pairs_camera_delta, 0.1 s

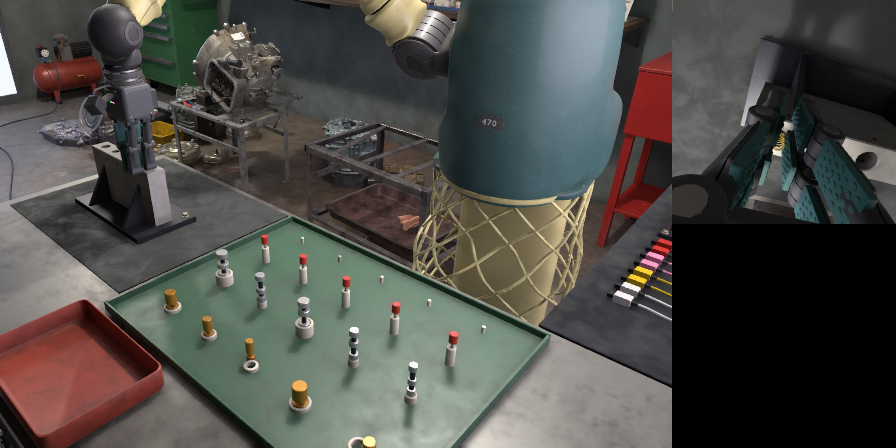R -368 -117 1019, 0 88 48, -73 -32 60, 9. Camera 522, 0 -88 -48

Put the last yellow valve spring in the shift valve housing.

position x=+0 y=+0 z=+0 grip=+21
